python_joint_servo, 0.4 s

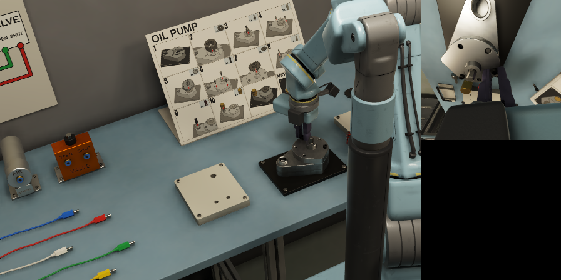R joints 25 22 25 121 -27 46 -116, 469 -32 74, 0 -1 -100, 91 42 0, 11. Torso joints 437. Camera -518 540 972, 75 -25 -61, -40 -91 -12
arm.servo_j([0.428, 0.384, 0.437, 2.115, -0.475, 0.801, -2.021])
arm.gripper.move(0.011)
torso.move(0.437)

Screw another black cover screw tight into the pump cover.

arm.servo_j([0.326, 0.373, 0.317, 2.109, -0.391, 0.792, -1.584])
arm.gripper.move(0.000)
